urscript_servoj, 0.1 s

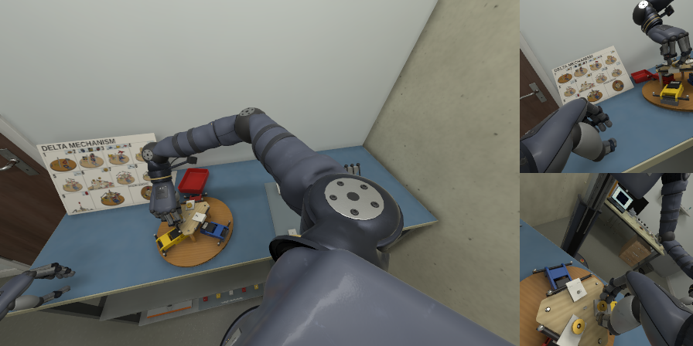R joints 84 35 -103 75 127 -81 -105, 503 -164 129, 0 0 -100, -73 69 0, 21, tips 15 28 124, 24 65 125, 7 64 126, -10 41 66, -21 39 60. L joints 36 31 -32 74 91 -55 -38, 613 143 101, -1 -47 -88, -68 65 -34, 20, tips 15 -30 124, 21 -64 126, 4 -64 125, -12 -65 122, -27 -67 110. Torso joints 798. Base. Head -55 46. Camera 96 -67 661, 40 -57 -72, -82 -57 0
servoj([1.4650, 0.6150, -1.7931, 1.3005, 2.2110, -1.4062, -1.8409]) # right
rq_move(198) # right
set_thumb([0.015, 0.028, 0.124]) # right
set_index([0.024, 0.065, 0.125]) # right
set_middle([0.007, 0.064, 0.126]) # right
set_ring([-0.010, 0.041, 0.066]) # right
set_little([-0.021, 0.039, 0.060]) # right
servoj([0.6267, 0.5440, -0.5514, 1.2829, 1.5812, -0.9685, -0.6707]) # left
rq_move(202) # left
set_thumb([0.015, -0.030, 0.124]) # left
set_index([0.021, -0.064, 0.126]) # left
set_middle([0.004, -0.064, 0.125]) # left
set_ring([-0.012, -0.065, 0.122]) # left
set_little([-0.027, -0.067, 0.110]) # left
set_torso([0.798])
set_base([0.000, 0.000, 0.0000])
set_head([-0.9679, 0.7981])

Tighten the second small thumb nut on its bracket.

servoj([1.4669, 0.6126, -1.7951, 1.3011, 2.2079, -1.4044, -1.8381]) # right
set_index([0.024, 0.064, 0.125]) # right
servoj([0.6267, 0.5436, -0.5507, 1.2809, 1.5825, -0.9693, -0.6726]) # left
rq_move(203) # left
set_little([-0.027, -0.068, 0.110]) # left
set_base([0.000, 0.000, -0.0001])
